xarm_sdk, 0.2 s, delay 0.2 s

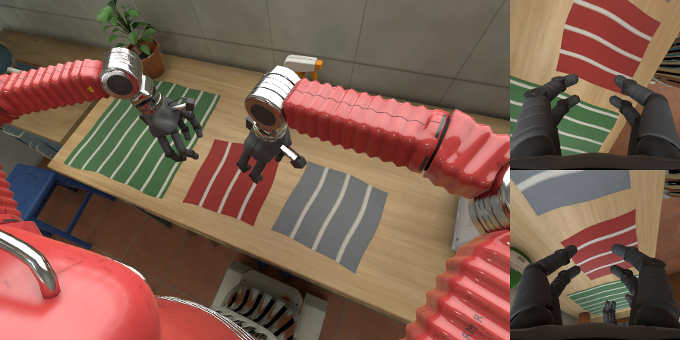R 455 31 134, -1 22 -97, -94 32 8, 50, tips 18 -33 147, 18 32 147, -18 32 147, -18 -32 147. L 446 234 124, 1 -23 -97, -92 -38 8, 52, tips 18 35 147, 18 -32 147, -18 -32 147, -18 32 147. Camera 201 -158 687, 36 32 -88, 40 -90 -16
right.set_servo_cartesian([455.4, 30.8, 133.6, 175.2, 12.0, -109.8])
right.set_gripper_position(336)
right.move_thumb(18.4, -33.4, 146.9)
right.move_index(18.4, 32.4, 146.8)
right.move_middle(-18.4, 32.4, 146.8)
right.move_ring(-18.4, -32.2, 146.8)
left.set_servo_cartesian([446.1, 233.6, 124.2, 175.3, -12.1, -66.8])
left.set_gripper_position(349)
left.move_thumb(18.4, 35.3, 146.8)
left.move_index(18.4, -32.5, 146.6)
left.move_middle(-18.4, -32.5, 146.6)
left.move_ring(-18.4, 32.3, 146.6)

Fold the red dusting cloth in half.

right.set_servo_cartesian([440.4, 62.1, 77.4, 178.8, 16.4, -91.8])
right.set_gripper_position(334)
right.move_thumb(18.4, -33.2, 147.0)
right.move_index(18.4, 32.6, 147.1)
right.move_middle(-18.4, 32.6, 147.1)
right.move_ring(-18.4, -33.3, 146.1)
left.set_servo_cartesian([433.3, 215.3, 76.1, 179.0, -16.3, -84.1])
left.set_gripper_position(339)
left.move_thumb(18.4, 33.6, 146.6)
left.move_index(18.4, -33.3, 147.0)
left.move_middle(-18.4, -33.3, 147.0)
left.move_ring(-18.4, 33.1, 146.9)
